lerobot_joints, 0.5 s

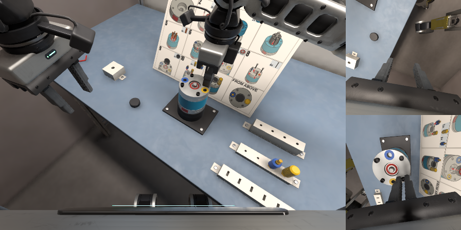R joints 79 31 -74 106 -96 103 9, 412 -95 143, -1 0 -100, 89 -45 -1, 8. L joints 106 60 -92 132 -76 93 -38, 313 199 195, 0 0 -100, -93 36 0, 50. Torso joints 382. Base. Head 0 57. Camera 110 0 441, 54 0 -84, 0 -100 0
{"right_j1.pos": 79.0, "right_j2.pos": 30.9, "right_j3.pos": -73.6, "right_j4.pos": 105.6, "right_j5.pos": -95.8, "right_j6.pos": 102.7, "right_j7.pos": 9.5, "right_grip.pos": 8, "left_j1.pos": 106.0, "left_j2.pos": 59.5, "left_j3.pos": -91.7, "left_j4.pos": 132.4, "left_j5.pos": -75.8, "left_j6.pos": 93.4, "left_j7.pos": -38.1, "left_grip.pos": 46, "t1.pos": 381.9, "forward.pos": 0.0, "left.pos": 0.0, "turn_left.pos": 0.0, "pan.pos": 0.0, "tilt.pos": 57.3}

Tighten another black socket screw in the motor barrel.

{"right_j1.pos": 77.8, "right_j2.pos": 30.7, "right_j3.pos": -72.1, "right_j4.pos": 106.0, "right_j5.pos": -96.7, "right_j6.pos": 103.4, "right_j7.pos": 49.4, "right_grip.pos": 7, "left_j1.pos": 106.0, "left_j2.pos": 59.5, "left_j3.pos": -91.7, "left_j4.pos": 132.4, "left_j5.pos": -75.8, "left_j6.pos": 93.4, "left_j7.pos": -38.0, "left_grip.pos": 46, "t1.pos": 381.9, "forward.pos": 0.1, "left.pos": 0.0, "turn_left.pos": 0.0, "pan.pos": 0.0, "tilt.pos": 57.2}
